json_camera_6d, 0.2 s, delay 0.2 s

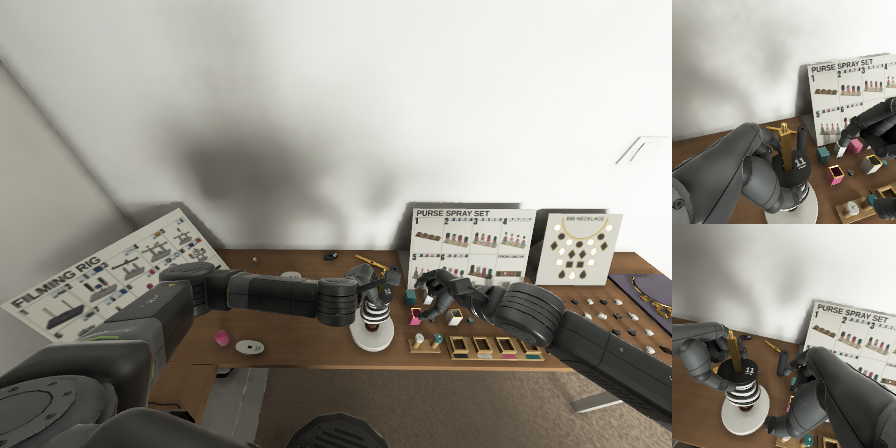R 204 181 540, -46 62 64, 14 -66 74, 43, tips 15 7 125, 15 86 125, 7 44 74, -10 40 66, -22 39 59. L 111 177 584, 53 61 59, 6 67 -74, 34, tips 16 -13 124, 15 -79 125, 6 -45 62, -10 -43 56, -22 -42 51. Base. Head 15 42. Camera 1495, 0 -75 -66
{"right": {"position": [0.204, 0.181, 0.540], "rotation": [-0.877, -0.429, -0.217, 0.139, -0.658, 0.740], "gripper": 0.043, "thumb": [0.015, 0.007, 0.125], "index": [0.015, 0.086, 0.125], "middle": [0.007, 0.044, 0.074], "ring": [-0.010, 0.040, 0.066], "little": [-0.022, 0.039, 0.059]}, "left": {"position": [0.111, 0.177, 0.584], "rotation": [0.845, -0.430, -0.317, 0.061, 0.667, -0.742], "gripper": 0.034, "thumb": [0.016, -0.013, 0.124], "index": [0.015, -0.079, 0.125], "middle": [0.006, -0.045, 0.062], "ring": [-0.010, -0.043, 0.056], "little": [-0.022, -0.042, 0.051]}, "base": [0.000, 0.000, 0.000], "head": [0.264, 0.724]}

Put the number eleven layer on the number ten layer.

{"right": {"position": [0.204, 0.181, 0.540], "rotation": [-0.878, -0.428, -0.216, 0.139, -0.659, 0.740], "gripper": 0.043, "thumb": [0.016, 0.007, 0.125], "index": [0.015, 0.087, 0.125], "middle": [0.007, 0.044, 0.074], "ring": [-0.010, 0.040, 0.066], "little": [-0.021, 0.039, 0.059]}, "left": {"position": [0.111, 0.178, 0.584], "rotation": [0.847, -0.429, -0.314, 0.061, 0.666, -0.744], "gripper": 0.040, "thumb": [0.016, -0.008, 0.124], "index": [0.015, -0.084, 0.126], "middle": [0.006, -0.045, 0.062], "ring": [-0.010, -0.043, 0.056], "little": [-0.021, -0.042, 0.051]}, "base": [0.000, 0.000, -0.001], "head": [0.266, 0.724]}
